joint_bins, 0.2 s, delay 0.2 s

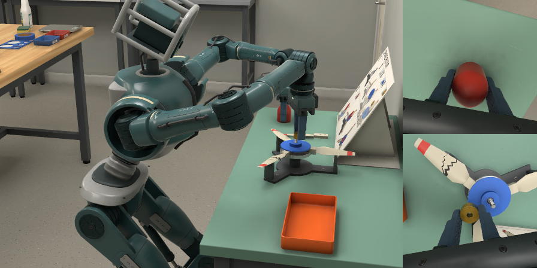R joints 110 17 -88 81 -72 101 -136, 474 -44 129, 0 0 -100, -36 93 0, 28. L joints 130 79 -124 113 -81 92 -148, 381 389 20, 1 -1 -100, -1 100 -1, 49. Torso joints 258. Base. Camera 613 -1713 791, -23 90 -37, 97 24 -1

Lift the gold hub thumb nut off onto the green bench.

122 141 116 137 123 114 189 1 128 128 128 128 128 128 128 92 128 128 128 128
